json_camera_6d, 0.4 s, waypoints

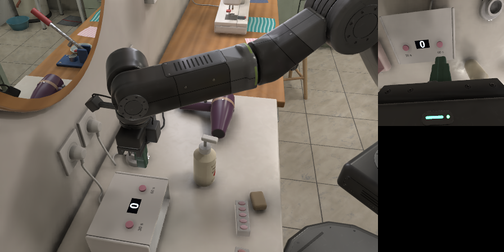R -103 78 709, 1 76 65, 19 -64 74, 0. Camera 703, -1 -76 -65
{"arm": {"position": [-0.103, 0.078, 0.709], "rotation": [-0.981, -0.116, 0.156, 0.194, -0.644, 0.740], "gripper": 0.000}}

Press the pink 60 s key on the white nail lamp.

{"arm": {"position": [-0.104, 0.095, 0.720], "rotation": [-0.984, -0.104, 0.144, 0.177, -0.646, 0.743], "gripper": 0.000}}
